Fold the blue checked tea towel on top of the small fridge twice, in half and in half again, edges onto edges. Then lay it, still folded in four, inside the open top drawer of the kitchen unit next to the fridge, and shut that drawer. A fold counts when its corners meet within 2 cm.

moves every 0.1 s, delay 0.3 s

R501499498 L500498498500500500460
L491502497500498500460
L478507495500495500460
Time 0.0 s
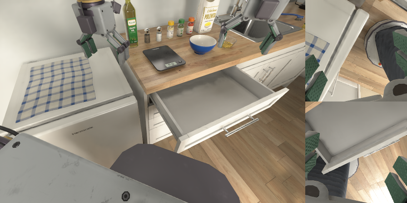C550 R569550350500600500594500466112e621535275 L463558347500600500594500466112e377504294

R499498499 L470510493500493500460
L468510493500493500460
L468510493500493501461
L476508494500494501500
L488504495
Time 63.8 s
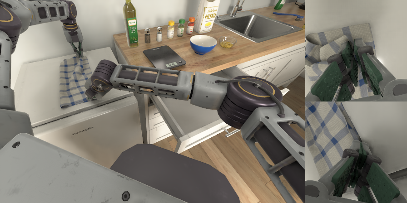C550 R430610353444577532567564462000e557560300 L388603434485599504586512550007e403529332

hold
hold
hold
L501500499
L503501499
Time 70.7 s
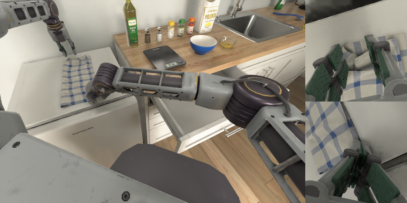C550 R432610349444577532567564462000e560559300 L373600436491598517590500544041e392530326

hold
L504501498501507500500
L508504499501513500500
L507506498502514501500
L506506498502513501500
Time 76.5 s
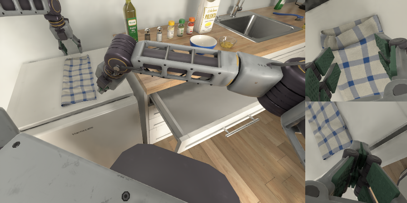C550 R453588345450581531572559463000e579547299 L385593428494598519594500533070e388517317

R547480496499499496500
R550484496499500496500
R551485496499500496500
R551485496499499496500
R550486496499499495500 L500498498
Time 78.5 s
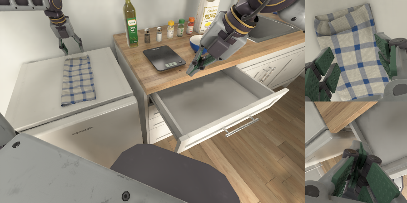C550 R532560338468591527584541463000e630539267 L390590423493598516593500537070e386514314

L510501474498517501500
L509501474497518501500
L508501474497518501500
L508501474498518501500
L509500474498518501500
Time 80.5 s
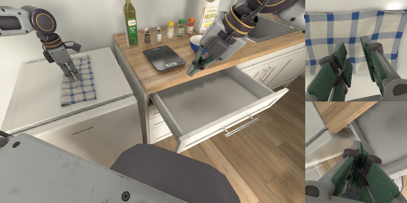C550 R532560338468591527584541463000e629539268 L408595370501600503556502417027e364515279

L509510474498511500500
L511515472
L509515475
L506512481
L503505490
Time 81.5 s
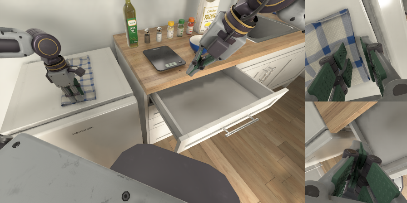C550 R532560338468591527584541463000e629539268 L416604349500600500529500404027e364510269

L500499499
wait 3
L501507502500503501500e500503510
L502514504501504501500
L502512503501503500500
L500506501
L500504499
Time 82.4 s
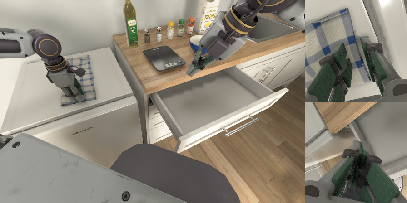C550 R532560338468591527584541463000e629539268 L416606349500600500527500404027e364511271

L501504499
hold
hold
hold
L501502498499500500483
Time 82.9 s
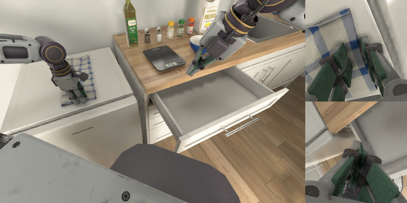C550 R532560338468591527584541463000e629539268 L416610351500600501525501403027e364513274

hold
L500501498
L500501498500500500494
hold
hold
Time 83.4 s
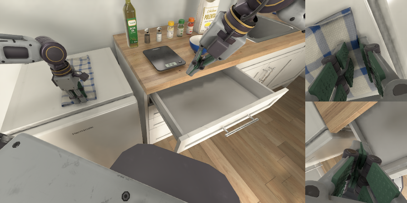C550 R532560339468591527584541463000e629539268 L416611351500600501525501403014e364513274

hold
hold
L501499498
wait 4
L501488495499500499500
L503476493498500499500
L504469492498500500495
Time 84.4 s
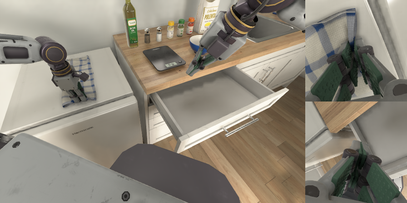C550 R532560338468591527584541463000e629539268 L416611351500600501525501403008e364513274

L505468491498499500500
L505465489498499499500
L505463487498499499500
L504462485498499499500e504491485
L504462485498499499500
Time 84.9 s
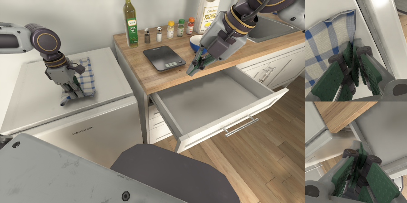C550 R532560338468591527584541463000e629539268 L417599348500600498526498403004e364510269

L504461488497498499500
L503461494497498499500
L498465506496498499500
L493470518e502499520
L489481527498499499500e502500526
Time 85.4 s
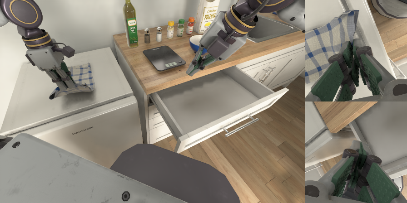C550 R532560338468591527584541463000e629539268 L419581341502600496528495404004e366506259

L487489532e502503529
L486494534499499500500
L486497532
L489498528
L492499523501500500500
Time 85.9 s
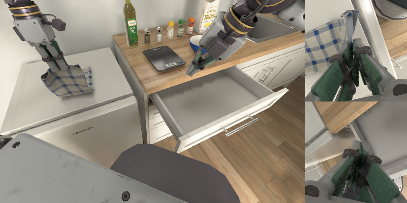C550 R532561339468591527584541463000e629539268 L416566350504599491530490405004e366506268

L496499512
L499499502
hold
hold
hold
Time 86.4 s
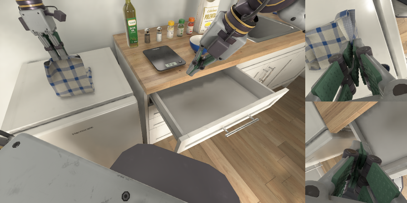C550 R532560338468591527584541463000e629539268 L410566366504599489531488406004e367509279

hold
hold
hold
hold
hold
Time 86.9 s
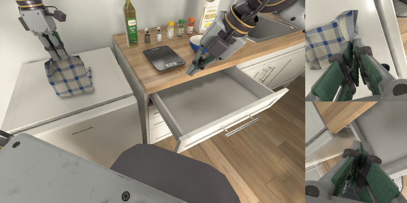C550 R532560338468591527584541463000e629539268 L410566366504599490531489405004e367509279

hold
hold
L496493508497499499500
L491489518494498498500
L490497522493499498500
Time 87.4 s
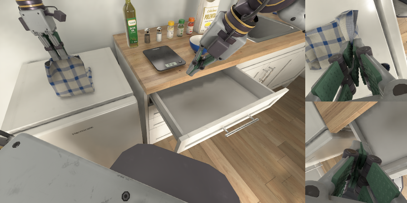C550 R532560338468591527584541463000e629539268 L410566366504599490531489405004e367509279

L491506522495499498500e509506529
L492511522496498498500e508510528
L491513521496499499500e511507528
L491515521496499499500e514503528
L492518521496499499500e517501528
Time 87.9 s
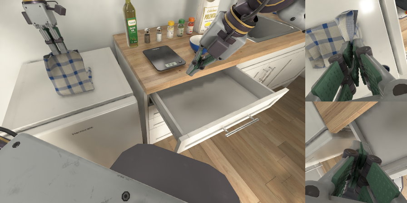C550 R532560338468591527584541463000e629539268 L405566376508598480532478408004e370510290

L493520520496499499500e518502528
L493521519496498498500e518506528
L492523518496498498500e519508528
L492526517497499499500
L493529516497499499500
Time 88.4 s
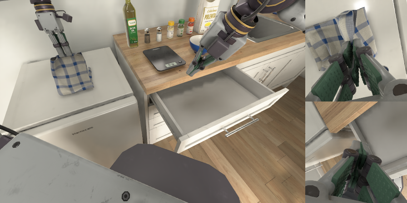C550 R532561338468591527584541463000e629539268 L400576389511595471534469411004e378513304

L495530513497499499500
L496530511497499499500
L496528510498499499500
L497526509
L498522507
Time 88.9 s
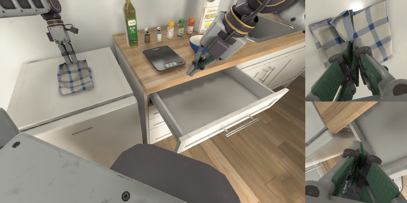C550 R532560338468591527584541463000e629539267 L396593398515592463535460415004e387519318

L498519504
L498514502
hold
hold
L501498498
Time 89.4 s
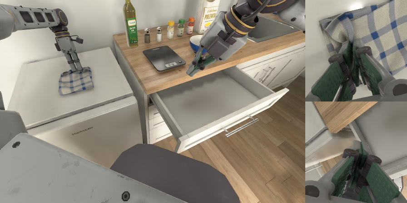C550 R532560338468591527584541463000e629539267 L394607403516591462535459416004e392528326

hold
hold
hold
L501495497
L502485493501500501500
L504474490503500501500
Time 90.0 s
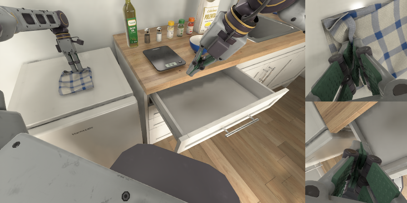C550 R532560338468591527584541463000e629539267 L394608403516591462535459416004e393529327

L506468487504500502500
L506467485504500502500
L506468485504500502500
L506472483504500502500
L506474482504500502500
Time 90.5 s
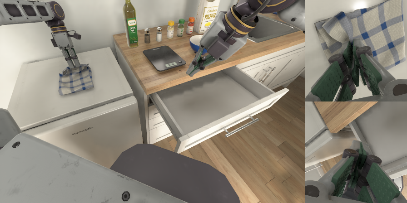C550 R532560338468591527584541463000e630539267 L396597399513594467536465414004e387523320

L507475481504500502500
L508476480504500502500
L508477479504500502500e488496480
L508479479504500502500e489497480
L508482478504500502500
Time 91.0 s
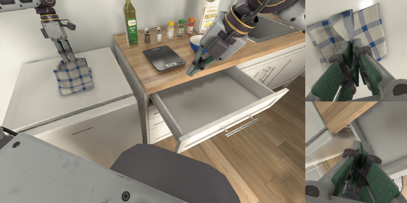C550 R532560338468591527584541463000e630539268 L399584391510596475537473411004e377517306

L508484478504500502500
L508486478504500502500
L509488478504500502500e493496481
L509489478504500502500e498485480
L511488475505500502500e502476476
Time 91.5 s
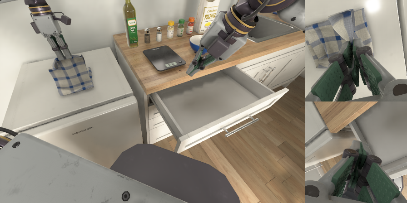C550 R532560338468591527584541463000e629539268 L404574380506599485538484409004e368518293

L513488470505500503500e504473470
L513490465505500502500e502480469
L514494463504500501500e499489469
L512496466503500501500
L510497474502500501500
